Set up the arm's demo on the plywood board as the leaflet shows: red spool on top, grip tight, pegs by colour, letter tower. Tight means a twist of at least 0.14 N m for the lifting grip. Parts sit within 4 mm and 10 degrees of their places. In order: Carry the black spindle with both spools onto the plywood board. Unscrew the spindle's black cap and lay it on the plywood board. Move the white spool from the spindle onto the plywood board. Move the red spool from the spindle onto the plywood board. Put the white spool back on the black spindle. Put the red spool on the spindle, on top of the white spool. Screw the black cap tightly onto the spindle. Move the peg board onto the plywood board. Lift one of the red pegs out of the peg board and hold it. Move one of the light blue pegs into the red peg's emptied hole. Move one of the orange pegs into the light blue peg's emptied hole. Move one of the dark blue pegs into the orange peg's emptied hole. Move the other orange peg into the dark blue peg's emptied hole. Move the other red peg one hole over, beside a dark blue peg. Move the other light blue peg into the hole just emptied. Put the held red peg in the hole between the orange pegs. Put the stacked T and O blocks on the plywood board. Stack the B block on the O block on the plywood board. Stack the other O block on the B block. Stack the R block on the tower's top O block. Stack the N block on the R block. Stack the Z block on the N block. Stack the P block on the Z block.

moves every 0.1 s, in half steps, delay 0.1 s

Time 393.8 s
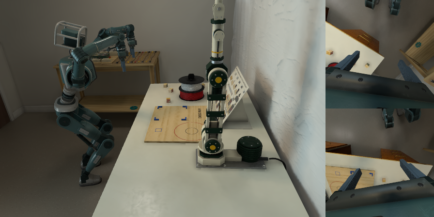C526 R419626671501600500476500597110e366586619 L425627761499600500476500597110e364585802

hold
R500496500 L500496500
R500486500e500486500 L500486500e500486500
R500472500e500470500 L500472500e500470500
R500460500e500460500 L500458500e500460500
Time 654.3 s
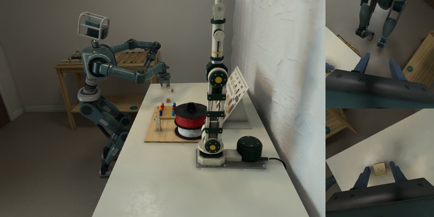C526 R490697762512594532594500466056e445646680 L445665801447582477459500591055e412621856

hold
R502500500500500500460
R502500500500500500460
R500500500500500500460
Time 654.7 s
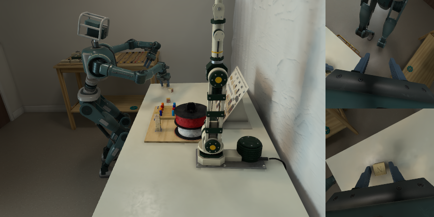C526 R490697762512594532594500466037e445646680 L445665801447582477459500591055e412621856

R498500500500500500460
hold
R500500500
R502488500
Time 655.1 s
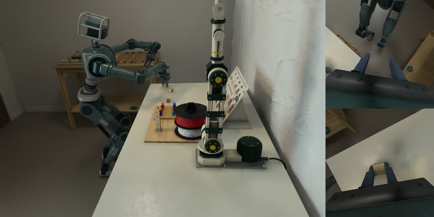C526 R490697762512594532594500466028e445646680 L445665801447582477459500591055e412621856

R502466500
R500454484500506500500
R498456455500520500500
R500464426500534500500
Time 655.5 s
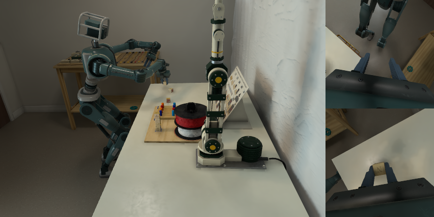C526 R490688755515594531590500457028e446643675 L445665801447582477459500591055e412621856

R500474400500546500500
R497480386500554500500
R496482384500554500500
R498480384500554500500
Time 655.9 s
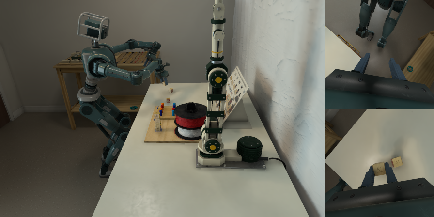C526 R490683733525594524570500428028e439640656 L445665801447582477459500591055e412621856

R498482382498554502500
R497482380498554502500
R496480382500556500500
R496480382500556500500
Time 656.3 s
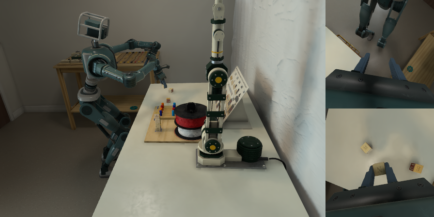C526 R489679707532594512534500406028e429637640 L445665801447582477459500591055e412621856

R495480380498554500500
R494480382498554500500
R493480381500554500500
R494480382500554500500
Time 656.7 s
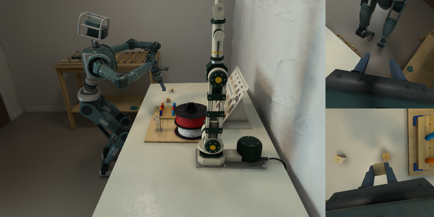C526 R488674681534594498493500400028e418634629 L445665801447582477459500591055e412621856

R493480381498554500500
R493480381498554500500
R492482383500554500500e462480476
R491480381500554500500e465478479
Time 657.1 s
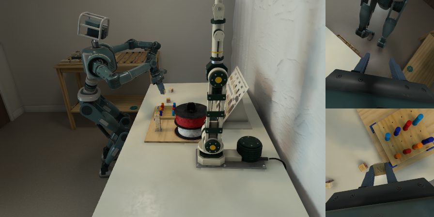C526 R486670654530594484453500412028e408630622 L445665801447582477459500591055e412621856

R490478383498554500500
R490480385498554500500
R490480383500554500500
R490480383500554500500
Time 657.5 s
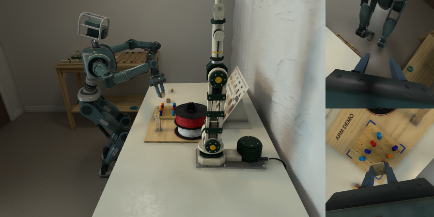C526 R484665628521594474421500439028e403628619 L445665801447582477459500591055e412621856

R490480383498556500500
R490480385498554500500
R490478385498554498500
R491478389498552498500
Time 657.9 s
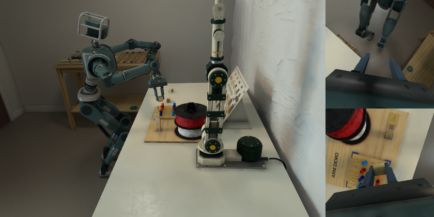C526 R481661602508594467403500477028e404627620 L445665801447582477459500591055e412621856

R492480393498550500500
R493488413498542500500
R495500444498528500500
R499506469498514498500
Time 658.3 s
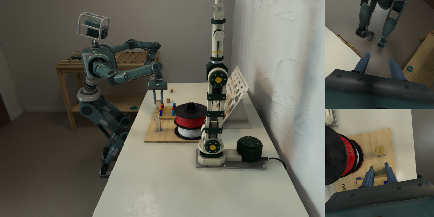C526 R479659583497594467400500509028e412626624 L445665801447582477459500591055e412621856

R501504487
R502500498498500500500
hold
hold
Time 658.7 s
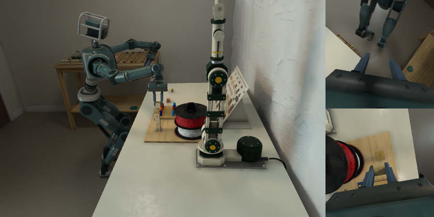C526 R479659581496594466401500511028e413626625 L445665801447582477459500591055e412621856

hold
R498504484
R495508468
R491510461500502500500
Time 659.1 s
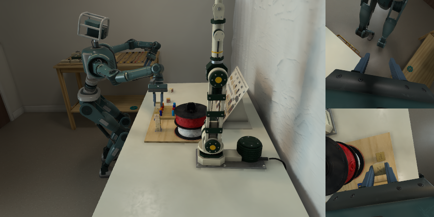C526 R478660577496594466401500511028e414625625 L445665801447582477459500591055e412621856

R492510463
R495516479
R498520492
R499516496
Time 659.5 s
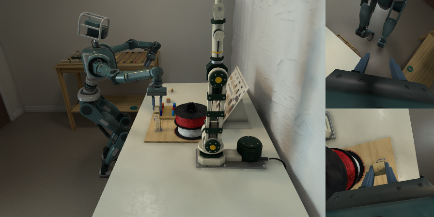C526 R477664572496594466401500511028e414626626 L445665801447582477459500591055e412621856

R500510500
R500506502
hold
hold
R500502500500500500527
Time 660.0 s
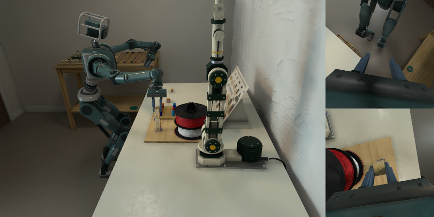C526 R477665572496594466401500512028e414626625 L445665801447582477459500591055e412621856

hold
hold
R500500500
hold
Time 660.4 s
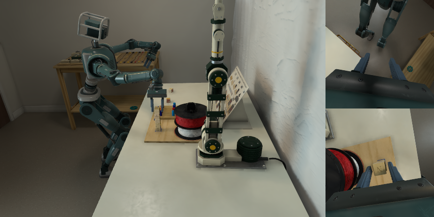C526 R477665572496594466401500512055e414626625 L445665801447582477459500591055e412621856

hold
R500490500
R500470500
R500456500
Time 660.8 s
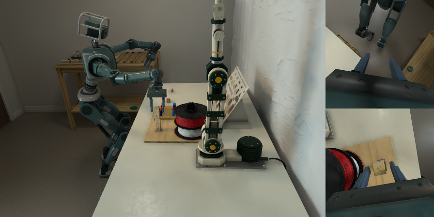C526 R477663572496594466401500511055e414625626 L445665801447582477459500591055e412621856

R500450500
R502454510
R504466528500496500500
R510486553500488500500
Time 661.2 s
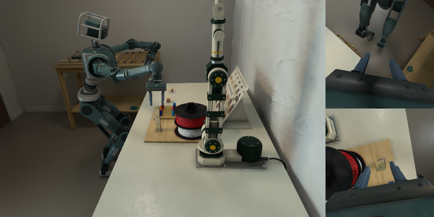C526 R478652575497594466400500510055e415622626 L445665801447582477459500591055e412621856

R512508581500484500500
R515520601500480500500
R516524607502478500500
R517526611502478502500
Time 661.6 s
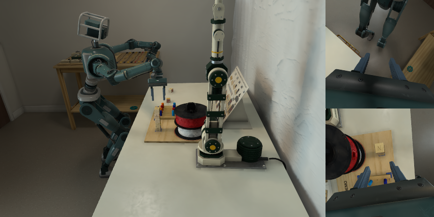C526 R481655596502594465400501495055e409626622 L445665801447582477459500591055e412621856

R516526613502478502500e500504498
R518526613502476500500
R517524611502478500500
R518526613502478500500
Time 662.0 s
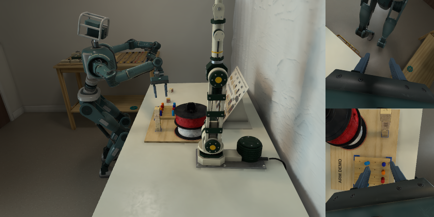C526 R484660618507594466402500480055e410628623 L445665801447582477459500591055e412621856

R518524613500478500500
R517524611500478502500
R518524613502476502500
R517524611502476500500
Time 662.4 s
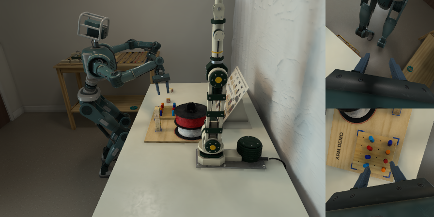C526 R488665643512594468407500464055e418631628 L445665801447582477459500591055e412621856

R517524611500478500500
R518524613500478500500
R517524611502478500500
R518522613502476500500e547510553
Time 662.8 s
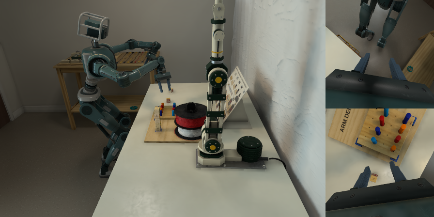C526 R492671671519594471416500446055e428635638 L445665801447582477459500591055e412621856

R517522611500478500500e546508557
R518522613500478500500e545510564
R518524613500476500500e542514568
R517524611502476500500e539512571
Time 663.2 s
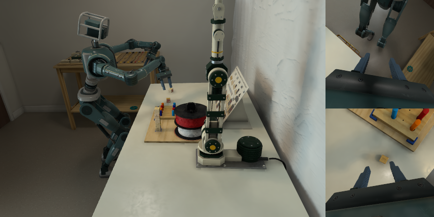C526 R496676696523594475427500432055e438637652 L445665801447582477459500591055e412621856

R516524613502478500500e536510576
R517522609500478498500
R515520603500478498500
R513518585502484500500
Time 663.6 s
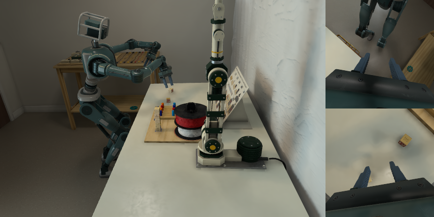C526 R500682720527594479439500421055e445639669 L445665801447582477459500591055e412621856

R508512562502488500500
R505508538500492500500
R503504524500494500500
R503502514
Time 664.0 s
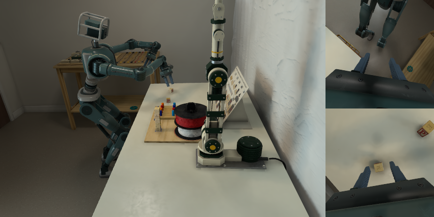C526 R501684730528594481444500417055e447639677 L445665801447582477459500591055e412621856

hold
hold
hold
R500518500
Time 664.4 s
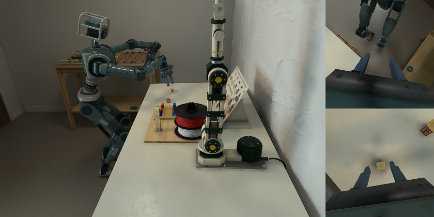C526 R502684731529594481445500417055e447639678 L445665801447582477459500591055e412621856

R498536500500502500500
R498546500
R500546500
R500540498
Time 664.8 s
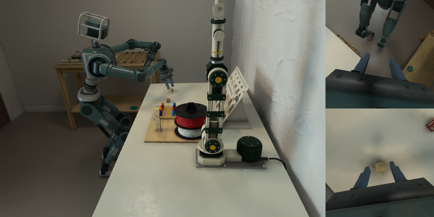C526 R501693731528594481444500417055e446643678 L445665801447582477459500591055e412621856

R500530498
R500514500
hold
R500500500
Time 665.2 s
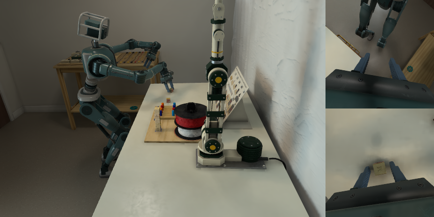C526 R501697731528594481444500417055e445645678 L445665801447582477459500591055e412621856

hold
R500500500500500500460
R500500500500500500460
R500500500500500500460
R500500500500500500460
R500500500500500500462
